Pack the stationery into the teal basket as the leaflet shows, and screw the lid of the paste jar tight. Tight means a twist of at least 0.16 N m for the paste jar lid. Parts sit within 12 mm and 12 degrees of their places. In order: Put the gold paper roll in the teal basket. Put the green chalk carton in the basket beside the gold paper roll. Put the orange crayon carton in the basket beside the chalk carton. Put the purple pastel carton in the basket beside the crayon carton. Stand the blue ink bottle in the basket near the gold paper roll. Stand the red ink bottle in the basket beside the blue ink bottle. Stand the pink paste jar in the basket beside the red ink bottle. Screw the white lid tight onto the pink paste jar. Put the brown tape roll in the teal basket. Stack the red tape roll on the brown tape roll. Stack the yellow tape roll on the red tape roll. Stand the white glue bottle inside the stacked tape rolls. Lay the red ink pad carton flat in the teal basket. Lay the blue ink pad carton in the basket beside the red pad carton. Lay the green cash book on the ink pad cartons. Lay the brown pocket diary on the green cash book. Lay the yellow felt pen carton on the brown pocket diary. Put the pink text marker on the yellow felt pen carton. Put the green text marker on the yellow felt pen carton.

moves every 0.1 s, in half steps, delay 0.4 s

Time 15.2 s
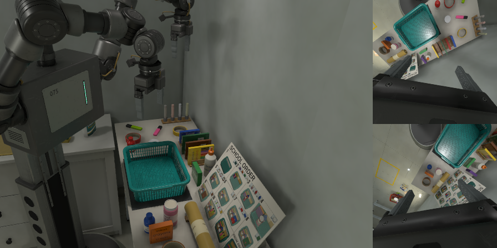C531 R473618473500600500540500592110e410541439 L492601573500600500540500592110e440536604

B500500583
B500500581
B500500578
B500500574
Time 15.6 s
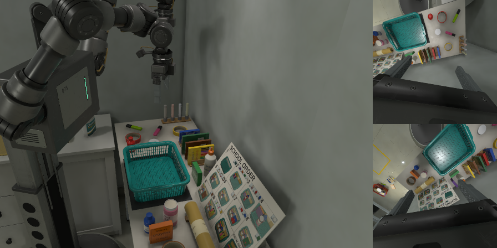C531 R479618502500600500516500599110e427541453 L472601604500600500515500599110e414536620

B500500570
B500500567
B500500561
B500500556
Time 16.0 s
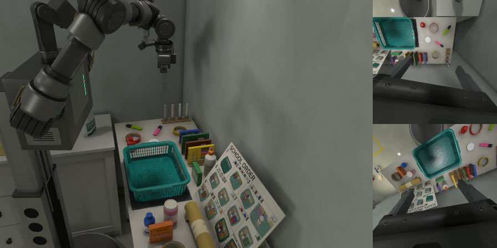C531 R478618529500600500492500600110e439541470 L448601626500600500492500600110e387536628

L502500499 B500500550
R501500497 B500500544
B500500537
B500500531
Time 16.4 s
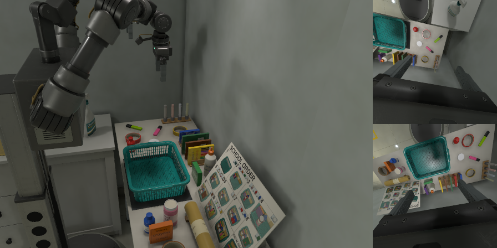C531 R474618548500600500476500597110e446541485 L427601638500600500475500597110e364536630

R501500497 B500500525
R501500497 B500500518
R503500496 L504500498 B500500511
hold
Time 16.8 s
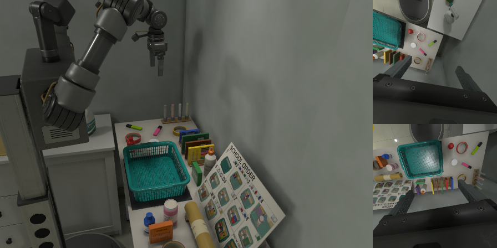C531 R467618563500600500462500592110e449541496 L409601646500600500462500592110e348536629

hold
R501500497 L503498496
hold
hold
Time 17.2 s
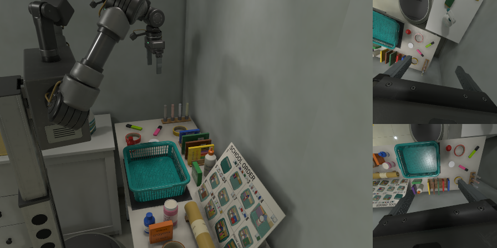C531 R465618567500600500458500591110e450541501 L403601648500600500458500591110e342536628

hold
hold
L498500501
L492500506499498498500
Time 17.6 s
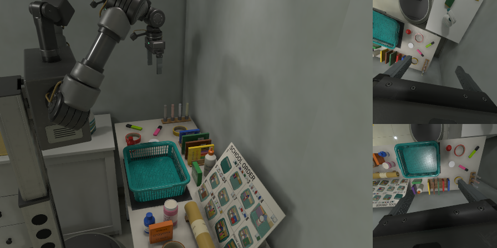C531 R465618567500600500458500591110e450541500 L403601647500600500458500591110e342536628

L482502514500498496500
L473506523500496496500
L464510530499496494500e462514508
L457512535498496492500e451518509
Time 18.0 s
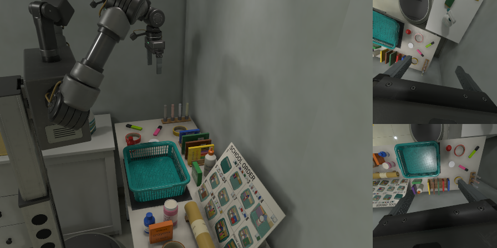C531 R465618567500600500458500591110e450541500 L403601648500600500458500591110e342536628

L449518537497496490500e440526515
L444526540495496489500e436534519
L440534542495496489500e432542521
L438544541494496488500e427550524
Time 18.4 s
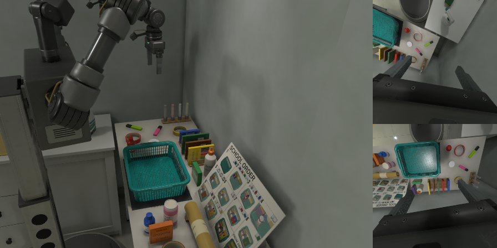C531 R465618567500600500458500591110e450541500 L397602653504600499455503589110e336539630

L437558539492498488500e424560527
L440570533491500487500e428570530
L448580526489504488500e432580530
L458592519488508486500e438590533
